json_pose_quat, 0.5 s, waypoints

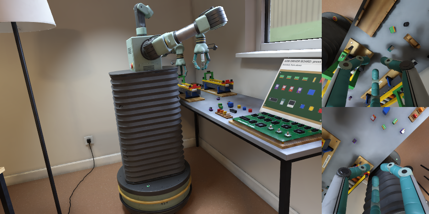R 359 -159 969, 0 0 -100, -98 -20 0, 29, tips 0 -22 146, 20 11 147, -20 11 146. L 393 331 871, 1 -1 -100, 39 92 -1, 29, tips 0 23 146, 20 -12 146, -20 -11 146. Base. Camera -253 -1479 1093, 23 94 -24, 96 -26 -10
{"right": {"position": [0.359, -0.159, 0.969], "rotation": [0.001, -0.776, 0.631, 0.000], "gripper": 0.029, "thumb": [0.000, -0.022, 0.146], "index": [0.020, 0.011, 0.147], "middle": [-0.020, 0.011, 0.146]}, "left": {"position": [0.393, 0.331, 0.871], "rotation": [0.007, 0.197, 0.980, -0.005], "gripper": 0.029, "thumb": [0.000, 0.023, 0.146], "index": [0.020, -0.012, 0.146], "middle": [-0.020, -0.011, 0.146]}, "base": [0.000, 0.000, 0.000]}

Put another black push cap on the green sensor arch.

{"right": {"rotation": [0.003, -0.779, 0.627, -0.002], "gripper": 0.030, "thumb": [0.000, -0.023, 0.146], "index": [0.020, 0.011, 0.146], "middle": [-0.019, 0.011, 0.146]}, "left": {"position": [0.426, 0.457, 0.821], "rotation": [0.002, 0.364, 0.931, -0.001], "thumb": [0.000, 0.022, 0.146], "middle": [-0.019, -0.011, 0.146]}}
